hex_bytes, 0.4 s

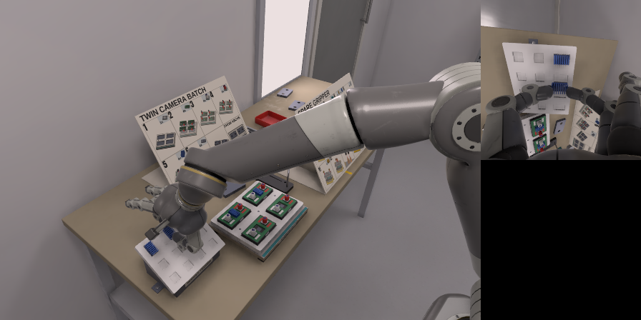R -170 598 537, -39 87 30, -68 -49 54, 22, tips 0 -26 158, 30 110 168, 0 19 161, -30 113 167. Base. Camera 739, 0 59 81, 100 0 0

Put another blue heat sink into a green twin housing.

4E26557259BA7E4810F3C80080080080081D7E280080C7FB8008117F1800800800
